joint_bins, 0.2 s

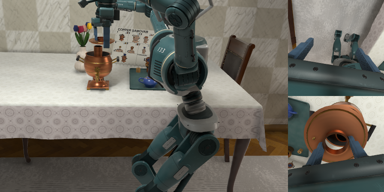R joints -11 122 8 78 -59 93 -120, 395 -538 1090, -1 0 -100, 91 41 -1, 62. L joints -13 144 46 95 145 -101 40, 352 224 1230, 0 0 -100, 0 -100 0, 110. Torso joints 341. Base. Camera 334 1353 1466, -11 -92 -37, -99 9 5

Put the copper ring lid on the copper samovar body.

115 133 135 125 133 122 130 126 128 128 128 128 128 128 128 255 128 128 128 128
